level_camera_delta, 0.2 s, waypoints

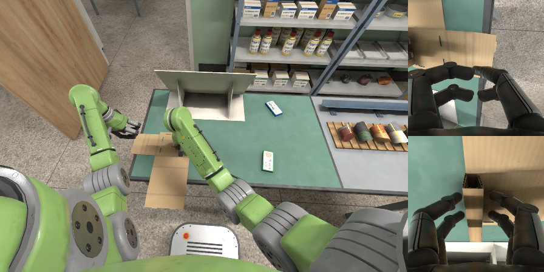R -77 707 390, 3 99 17, -100 2 5, 41, tips 18 -29 147, 18 29 147, -18 29 147, -18 -29 147. L -316 667 410, 30 95 -2, -95 30 4, 0, tips 0 0 147, 18 -11 108, -18 -11 108, -18 11 108. Base. Head 4 58. Camera 1595, 0 85 53, 100 0 0

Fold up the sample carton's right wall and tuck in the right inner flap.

R500509500500500500501t500500500i500500500m500500500r500499500 L500500500t501500500i500500500m500500500r500500500 B500500500
